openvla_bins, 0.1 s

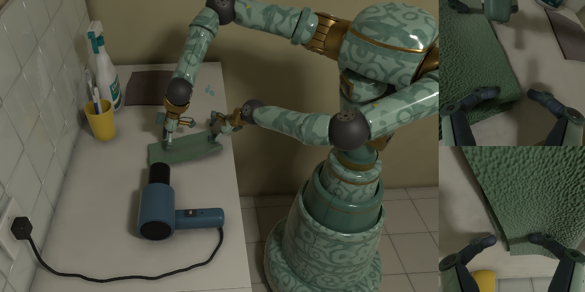R -152 -6 1060, -29 76 57, 21 64 -74, 33, tips 0 -22 84, 0 22 84. L -31 -40 1085, -70 27 66, 11 -87 48, 31, tips 0 22 85, 0 -20 84. Camera 719, 0 -74 -68

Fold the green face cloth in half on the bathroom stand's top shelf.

128 127 129 128 128 128 117 128 128 128 128 128 128 128 127 129 128 128 128 115 128 128 128 128 128 128
